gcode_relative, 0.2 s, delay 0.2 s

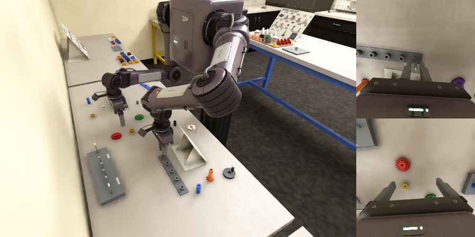R 425 -129 82, 0 0 -100, 0 -100 0, 110. L 321 168 57, 0 0 -100, 0 -100 0, 22. Base. Camera 574 739 699, -40 -69 -60, -87 50 0

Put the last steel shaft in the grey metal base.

T2 G91 G1 X0.7 Y-0.5 Z0.2
